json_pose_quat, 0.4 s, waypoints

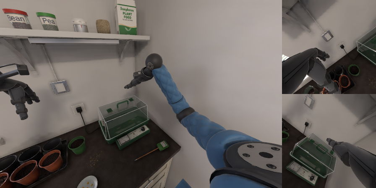R 509 -313 392, 0 0 -100, 100 0 0, 28, tips 64 99 77, 33 138 103, 6 148 105, -22 142 100. L 582 133 441, 0 0 -100, -100 0 0, 96, tips 17 13 122, 29 -106 123, 6 -107 125, -18 -107 121. Camera 98 -53 654, 73 -50 -47, -57 -82 0
{"right": {"position": [0.509, -0.313, 0.392], "rotation": [0.001, -0.707, -0.707, 0.000], "gripper": 0.028, "thumb": [0.064, 0.099, 0.077], "index": [0.033, 0.138, 0.103], "middle": [0.006, 0.148, 0.105], "ring": [-0.022, 0.142, 0.100]}, "left": {"position": [0.582, 0.133, 0.441], "rotation": [0.000, 0.707, -0.707, -0.002], "gripper": 0.096, "thumb": [0.017, 0.013, 0.122], "index": [0.029, -0.106, 0.123], "middle": [0.006, -0.107, 0.125], "ring": [-0.018, -0.107, 0.121]}}

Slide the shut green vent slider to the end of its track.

{"right": {"gripper": 0.000, "thumb": [0.027, 0.048, 0.083], "index": [0.024, 0.049, 0.125], "middle": [0.006, 0.044, 0.076], "ring": [-0.013, 0.040, 0.070]}, "left": {"rotation": [0.000, 0.707, -0.707, -0.001]}}
